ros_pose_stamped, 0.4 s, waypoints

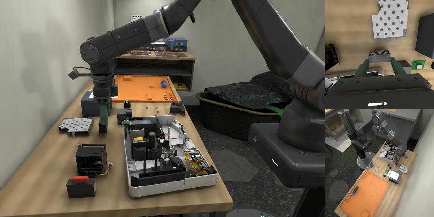R 713 -89 69, 0 0 -100, 9 -100 0, 64. Camera 566 523 379, -7 -91 -41, -100 6 5
pose: {position: {x: 0.7130, y: -0.0889, z: 0.0691}, orientation: {x: 0.999, y: 0.047, z: 0.000, w: 0.000}}
gripper: {position: 0.0636}

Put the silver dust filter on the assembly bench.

pose: {position: {x: 0.7130, y: -0.0889, z: 0.0491}, orientation: {x: 0.999, y: 0.048, z: 0.001, w: 0.000}}
gripper: {position: 0.0580}
